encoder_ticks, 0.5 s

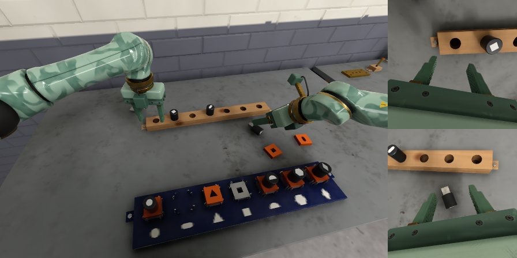R joints 104 64 -106 118 -133 52 26, 551 -238 65, 56 29 -77, 47 -88 1, 64. L joints 92 29 -79 88 123 -119 -86, 546 141 73, 0 -1 -100, -7 -100 1, 60. Torso joints 269. Base. Head 0 49. Camera 173 0 441, 66 0 -75, 0 -100 0
3230,2777,839,3395,531,2636,2340,64,3097,2382,1149,3052,3449,697,1068,60,269,0,0,2048,2049,2603

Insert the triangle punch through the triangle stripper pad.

3199,2823,837,3369,682,2466,2152,64,3097,2382,1149,3052,3449,697,1069,60,269,0,0,2048,2051,2603
